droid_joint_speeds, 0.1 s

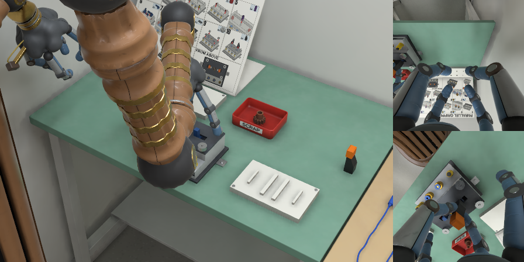R joints 12 12 -52 95 10 -102 33, 518 36 107, 0 0 -100, 99 14 0, 17, tips 0 -17 178, 115 0 177, 0 20 178, -116 0 177. L joints 9 -37 3 144 3 -79 -48, 380 304 221, 46 6 -88, -72 61 -33, 50, tips 0 35 179, 35 0 179, 0 -35 179, -34 0 179. Torso joints 645. Base. Camera -348 -800 1102, 56 50 -66, 67 -74 0

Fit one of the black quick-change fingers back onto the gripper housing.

[0.00, 0.00, 0.00, -0.02, 0.00, 0.02, -0.01, 0.99, 0.000, 0.000, 0.000, 0.000, 0.000, 0.000, 0.000, 0.000, 0.000, 0.000, 0.000, 0.000, 0.00, 0.00, 0.00, 0.00, 0.00, 0.00, 0.00, 0.75, 0.000, 0.000, 0.000, 0.000, 0.000, 0.000, 0.000, 0.000, 0.000, 0.000, 0.000, 0.000, 0.000, 0.000, 0.000, 0.00]
